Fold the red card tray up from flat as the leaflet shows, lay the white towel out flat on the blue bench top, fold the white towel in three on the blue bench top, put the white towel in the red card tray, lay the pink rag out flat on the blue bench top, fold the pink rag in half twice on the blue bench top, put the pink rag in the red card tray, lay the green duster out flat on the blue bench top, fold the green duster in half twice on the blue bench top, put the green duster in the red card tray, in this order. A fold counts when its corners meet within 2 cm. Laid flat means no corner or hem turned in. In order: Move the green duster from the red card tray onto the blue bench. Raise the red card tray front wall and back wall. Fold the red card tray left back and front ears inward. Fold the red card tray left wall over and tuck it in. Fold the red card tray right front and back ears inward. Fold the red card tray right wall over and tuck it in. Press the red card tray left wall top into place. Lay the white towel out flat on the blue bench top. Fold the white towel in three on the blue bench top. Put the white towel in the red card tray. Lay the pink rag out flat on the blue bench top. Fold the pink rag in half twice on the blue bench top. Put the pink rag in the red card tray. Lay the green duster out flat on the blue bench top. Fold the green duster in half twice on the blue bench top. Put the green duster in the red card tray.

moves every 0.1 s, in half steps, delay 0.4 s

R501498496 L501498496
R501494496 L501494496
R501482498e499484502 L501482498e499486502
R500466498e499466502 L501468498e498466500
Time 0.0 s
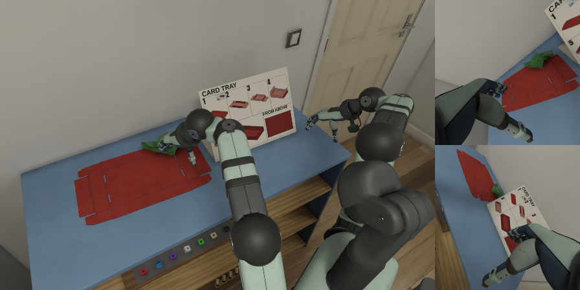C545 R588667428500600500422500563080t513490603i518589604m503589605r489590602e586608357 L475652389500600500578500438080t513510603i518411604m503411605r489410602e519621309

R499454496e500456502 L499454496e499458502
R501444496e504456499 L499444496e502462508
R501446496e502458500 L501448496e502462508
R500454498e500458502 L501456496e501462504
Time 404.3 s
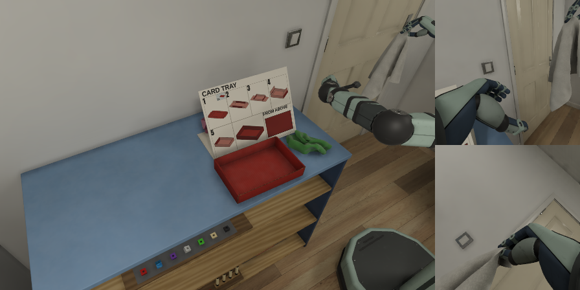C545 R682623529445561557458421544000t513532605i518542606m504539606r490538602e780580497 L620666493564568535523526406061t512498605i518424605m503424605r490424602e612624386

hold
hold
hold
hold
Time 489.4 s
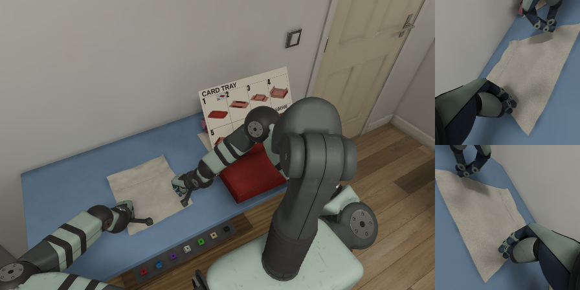C545 R468721404497600503426495567000t512550597i517538601m504535598r489551602e529617380 L428721377499600504530504405000t511452598i517462602m504465598r489451602e410641295

R503506497t501469508m499525508r500509500 L503506497t501528506i501479504m499477507r500491500
R502512500500502500500t501467508i501524505m499524508r500510500 L503512497t501532507i501478505m499473508r500491500
R502514500t500462509i502529506m499529509r500511500e501520512 L502516500498500500500t501535508i502473506r500490500
R504514499t500460508i501529507m499533509r500512500 L502514501t500538508i501473506m499471509r500489500
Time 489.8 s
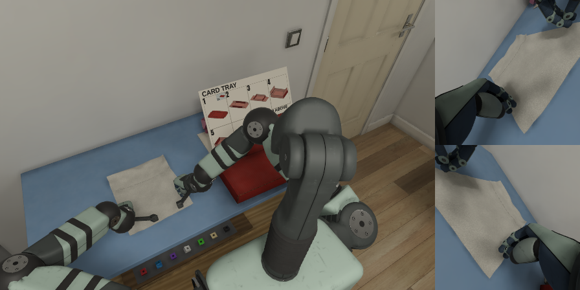C545 R469721403497600504437495578000t512549597i517538600m504535597r489552602e528618380 L429721376498600504544505410000t512452598i517462601m504465598r489450602e411640299

R504514499t500458509i501532508m499530509r500512500e504522516 L504514499t500540509i502468507m499468509r500488500
R503514497i501534508m499535510r500512500 L503512497i501465507m499466509r500487500
R504512499t499455509i501542507m499536510r500512500 L503512497t499544509i502461508m499465510r500487500
R502510500t498450508i503544507r500509500 L503512497t499548509i502458508m499464511r500488500
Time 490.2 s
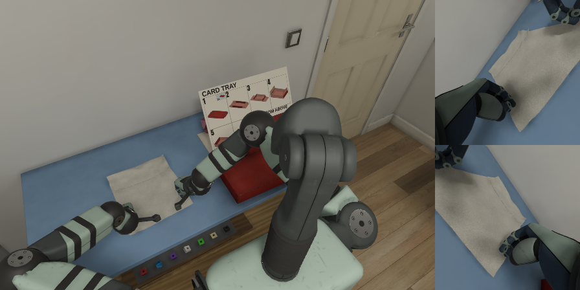C545 R469724403497600504439495579000t512548596i517538598m504539596r489565602e527621381 L429724376498600503546504411000t512453596i517462599m504462595r489438602e411642301

R502506500i501544507 Li501457507
Rt503461501i499529500m501519501 Lt499548509i502458507
Rt504472497i498508499m501509500 Li500458506
Rt505478496i499502500 Lt500547508
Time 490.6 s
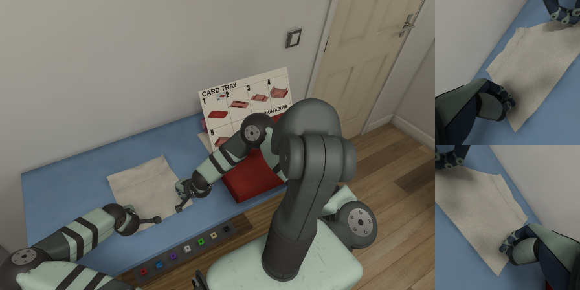C545 R470727403498600504439495579000t511544598i517541600m503552600r489580603e527624383 L429727376498600503546504411000t512453596i517461599m504458595r489422603e411643301

Rt504486496 Lt499547508i502454504r500499499
Li502447502
Rt501498499 Lt500547509i502440499
Rt500501501 Li501435495
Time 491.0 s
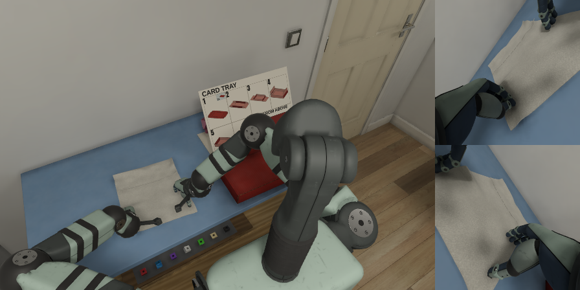C545 R469726403498600504439496579077t512494604i518584605m504583605r489583603e527624383 L429727376498600503546504411000t512451597i517460600m504457595r489417603e411643301

Rt499504501 Lt501533499i497463486m501479501
Rt498505502 Lt502526496i498504501
Rt498508502m499500500 Lt503524495i499517507
Rt498509503 Lt502519495i501518507
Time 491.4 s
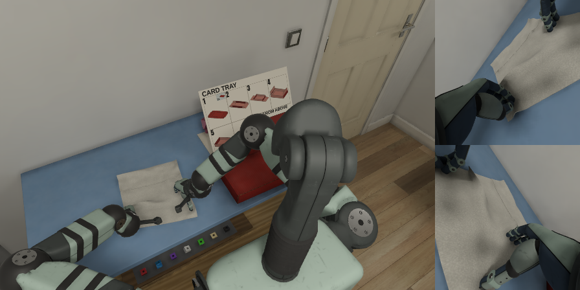C545 R469727403497600504439495579080t515485602i517583606m504583605r489583603e527624383 L429726376498600504546505411047t511481606i519414605m503430605r489416602e411643301

Rt498511503 Lt502511497i501509503
Rt498512503 Lt501505499i500502500
Rt498510502i500498500m500498500r500499499 Lt499492502i500499499m499503500r500503500
Rt499517503i500495501m501496500r500496499 Lt499488503i500500499
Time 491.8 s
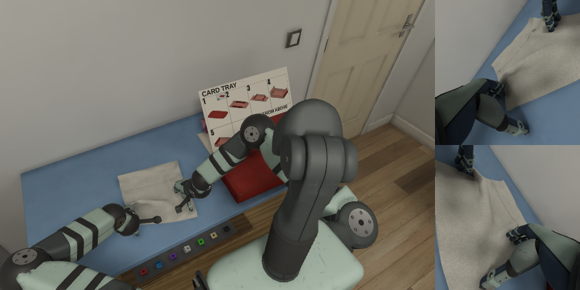C545 R469727403497600504439496579080t514487602i517583606m503583605r489583603e527624383 L429727376498600503546504411080t513508603i517412605m504417605r489416602e411643301

Rt500531503i500486502m501492500r500495500 Lt499488503
Rt501543499i500480501m501489500r500496500 Li501500499m500501500
Rt502536499i500485500r500497500
Rt501492498i500510498m500505500r500503500 L500506502
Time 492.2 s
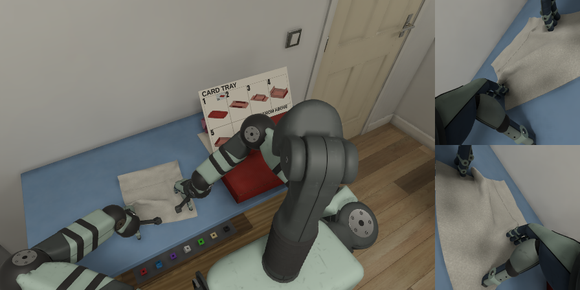C545 R469727403498600503439496579079t513491603i517582606m503582605r489582602e527624383 L429727376497600504546505411080t514512602i517417606m504418605r489417602e411643301

Rt501475498 Lt500493501i500496499m500501500r500502501
Rt501467497 Lt500484502i500501500m500504500r500503501
Rt501472496 Lt501472502i500507501m500507500
Rt501480496 Lt501465500i500513502m500509500r500502500
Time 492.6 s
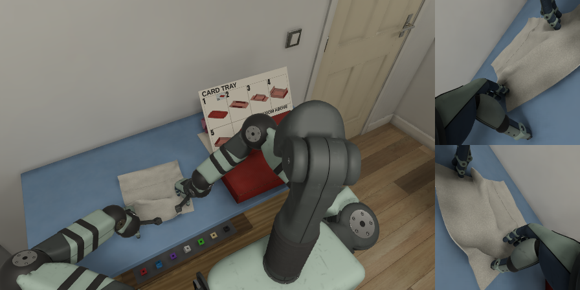C545 R470726403498600503439496579032t512523605i517564607m504572605r489577602e528624383 L429727376498600504546504411076t513508604i517419607m503419605r489419602e411643301

Rt501500500r500498500 Lt501470499
Rt500519503i500495501m500497500r500494500 Lt502468495i500510500m500507500r500502500
Rt501534503i500488501m500493500 Lt500509499i500494497m500499500r500504500
Rt502545498i500480500m500489499 Lt499523500i501488495m500494500r500501500
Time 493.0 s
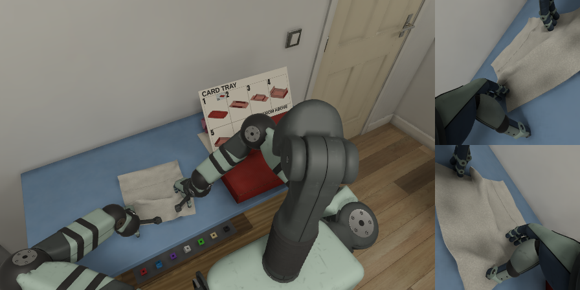C545 R469727403498600503439496579076t512491603i518580605m504580605r489581602e527624383 L429726376498600503546504411063t512500605i517424608m503424605r489421603e411643301

Ri500485499r500498500 Lt499528501i501483494m500491500r500497500
Rt501493499i500510499m500504500r500504500 Lt500523500i501489496
Rt500473500 Lt500519499i500498500
Rt499464500i500519499 Lt501516498i500503502
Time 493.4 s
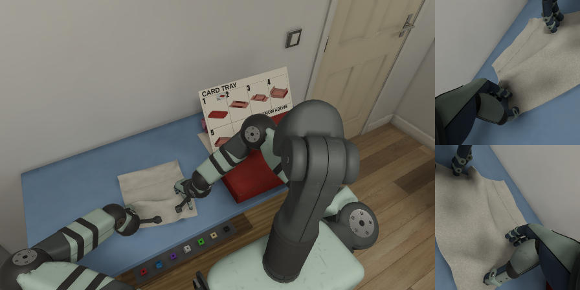C545 R469726403498600503439496579062t512500605i517573606m504576605r489576602e527624383 L429726376498600504546505411035t513477604i517431608m503429605r490424602e411643301

Rt500469497i500506499 L502510493500500500500t501512498
Rt500477496i500501500
Rt501499499i500497500m500499500r500498500 Lt500496501i500503500m500502500r500502500
Rt501516503i500494501m500497500r500494500 Lt500485502i500506500m500503500r500505500
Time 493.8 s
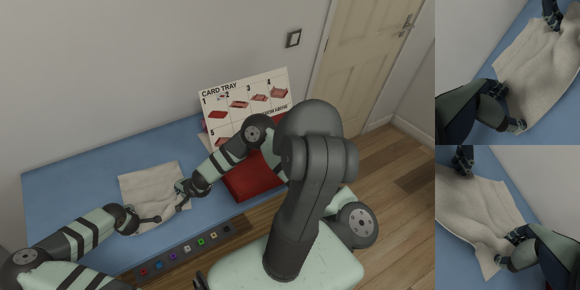C545 R469726404497600504439495579052t513512605i518576606m504577605r489579602e527624383 L429726377498600504546504411067t512500604i518418604m503422605r489421602e411643302

Rt501534503i500487501m500493500 Lt501469502i499514501m500507500r500506500
Rt502546498i500480500m500489500 Lt503456496i499521499m500511499r500505500
Rt503548493i500479498m500488499r500497500 Lt503457493i499520498m500512499r500505500
Rt501495499i500507499m500503500r500501500 Lt501506499i500493499m500499500r500501500
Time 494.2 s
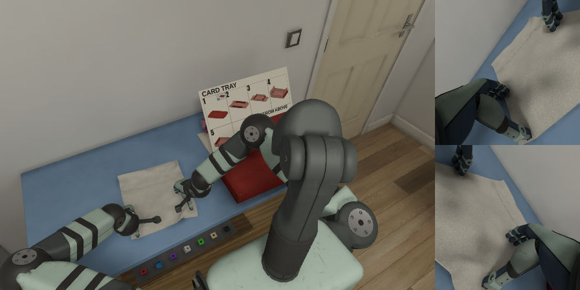C545 R469727403498600503439496579077t512489602i517578605m504578605r489578602e527624383 L429726376498600503546504411072t512507603i518422605m503422605r489422602e411643301

Rt500474501 Lt499529502i501484501m500493501r500497500
Rt499466502i500521500 Lt499530503i501478501m500490501
Rt500471499i500509499 Lt499524500
Rt500477498i500502500 Lt500518499i500498500m500499500
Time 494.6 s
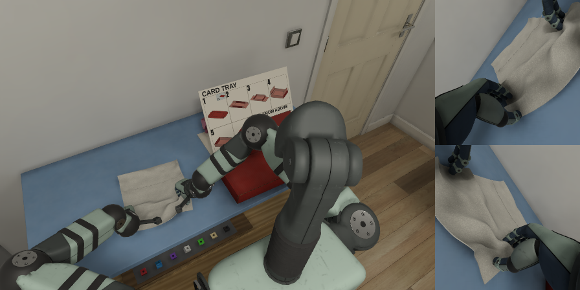C545 R469727403498600503439496579017t514533601i517558605m504566604r489573602e527624383 L429727376498600504546504411015t514466601i517443604m503434604r490428602e411643301

Rt500484498 Lt500515499i500502500
hold
Rt501497500i500498500m500499500r500499500 Lt500504500i500501500m500501500r500501500
Rt501509502i500497500m500498500 Lt501495501i500503500m500502500r500502500
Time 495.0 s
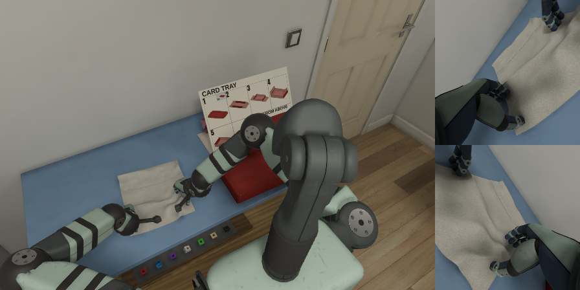C545 R469726403497600504439495579060t513502604i518576605m504575605r489575602e527624383 L429726377498600504546504412057t512494604i518422605m503425605r489425602e411643301

Rt501511502 Lt501493501
Rr500499500
Rt501509501 Lt501494500
Rt501508501 L502510500t501494500
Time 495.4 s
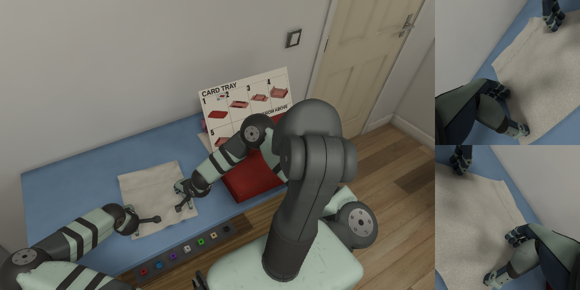C545 R469727403498600503439496579070t512491603i517574605m504574605r489574602e527624383 L429726377498600503546504412065t512503604i518425605m503426605r489425602e411643301

Lt501496501i500502500m500501500r500501500
Rt501508500 Lt501480500i500511499m500506499r500505500
Lt501495501i500499500m500501500r500501500
Lt501490501i500503500m500502500r500501500
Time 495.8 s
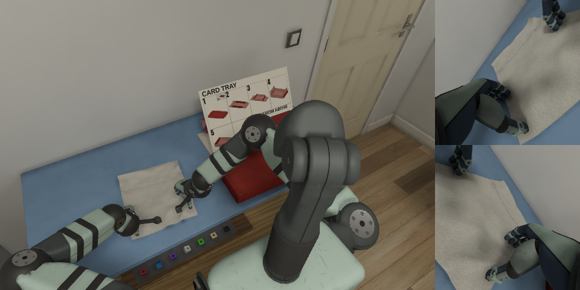C545 R470726403498600503439496579062t512498604i517572605m504573605r489573602e527624383 L429726376498600503546504411060t512500604i518427605m503427605r490426602e411643301

Rt501511501i500493500m500497500r500497500 Lt501500500i500496500m500499500
Rt500503500i500499500m500499500r500499500 Lt501496500i500499500
Rt500506500i500499500m500498500r500498500 Lt501494500i500503500m500502500r500504500
Rt501516500i500495500m500497500r500496500 Lt501499500i500499500m500499500r500501500
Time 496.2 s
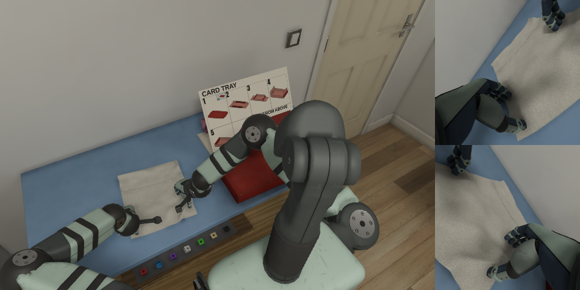C545 R470726403498600503439496579058t512502604i517572605m504573605r489573602e527624383 L429726376498600503546504411053t511496605i518431605m503430605r490429602e411643301

Rt501503500i500501500m499500500r500499500 Lt501496500m500499500
Rt501505500i500501500m499500500 Lt501495500r500498500
Ri500501500m500499500r500499500 Lt501497500i500501500m500501500r500501500
Rt501504501m500499500r500498500 Lt501494500m500502500
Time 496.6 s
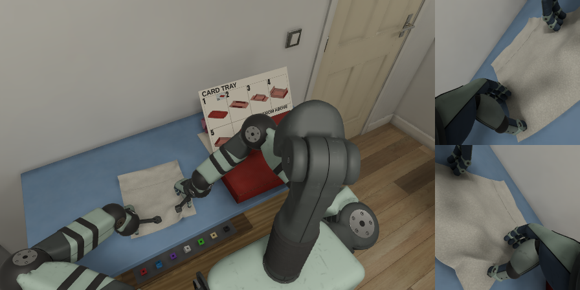C545 R469726403498600503439496579054t512503604i517569605m504571605r489571602e527624383 L429726376499600503546503411052t511496604i518432605m503431605r490431602e411643301

Rt501513500i500493500m500497500r500494500 Li500502500m500501500r500504500
Rt501505501i500499500m500499500r500499500 Lt502482500i500508500m500504500r500505500
Rt501510500i500497500m500498500r500499500 Lt501495500i500501500m500501500r500500499
Rt501503500i500503500m500500501r500503500 Lt501493501i500502500m500501500r500499500
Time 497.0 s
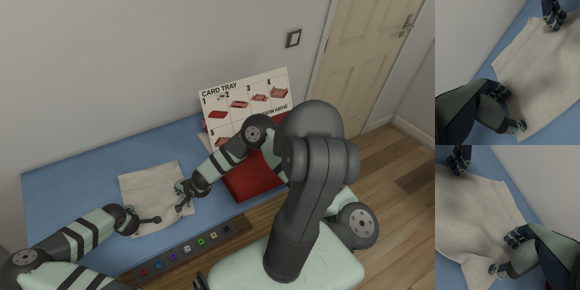C545 R469726403498600503439496579052t512505604i517569605m503570605r489569602e527624383 L429726376498600503546503411053t511497604i518431605m503430605r490431602e411643301

Rt501502500i500501500m500499500r500499500 Lt501499500i500498500m500501500r500499500
Rt501504500i500498500r500498500 Li500501500m500500501r500501500
Rt501513499i500493499m500497499r500494500 Lt501490500i500505500m500502500r500505500
Rt501504500i500499500m500499500r500500499 Lt501496500i500499500m500501500r500501500
